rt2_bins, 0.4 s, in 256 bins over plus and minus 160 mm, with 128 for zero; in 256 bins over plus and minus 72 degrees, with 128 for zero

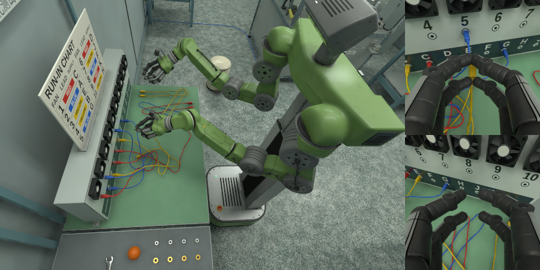R 616 -347 218, 78 28 -56, 34 -94 0, 15, tips 18 -15 147, 18 16 147, -18 16 147, -18 -16 147. L 627 -49 178, 82 -20 -53, -23 -97 1, 0, tips 18 3 146, 18 -5 148, -18 -7 146, -18 8 146. Base. Camera 473 497 941, -13 -55 -82, -99 7 11

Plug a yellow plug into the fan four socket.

0 128 128 128 128 128 128 225 128 128 128 128 128 128 128 128 128 128 128 128 157 164 122 128 127 144 254 128 128 128 128 128 128 128 128 128 128 128 128 128 128 128
